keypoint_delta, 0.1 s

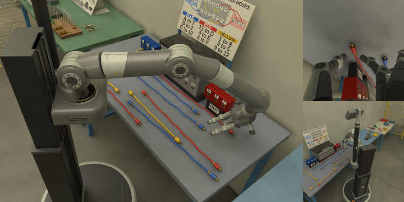R 467 964 903, -5 94 34, -98 2 -19, 37, tips 0 -31 176, 30 125 157, 0 29 178, -30 123 159. Base. Camera 1026, 3 67 74, 100 -5 0

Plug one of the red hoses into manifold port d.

R501513501504500500495500499t500500501i500500501m500500500r500502498 B500500500
